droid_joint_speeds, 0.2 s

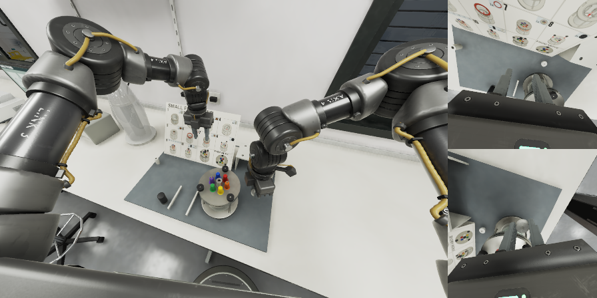R joints 108 8 -112 122 -64 5 94, 402 -77 192, 0 0 -100, -96 -29 0, 25. L joints 112 9 -128 75 -62 30 -34, 621 160 241, 0 0 -100, -15 -99 0, 43. Torso joints 884. Base. Camera 131 8 682, 69 7 -72, 10 -99 0

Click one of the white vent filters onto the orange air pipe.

[0.20, -0.31, 0.24, -0.44, -0.09, 0.45, -0.04, 1.00, 0.00, -0.01, -0.01, -0.01, 0.00, 0.01, -0.01, 0.61, 0.000, 0.000, 0.000, 0.00]
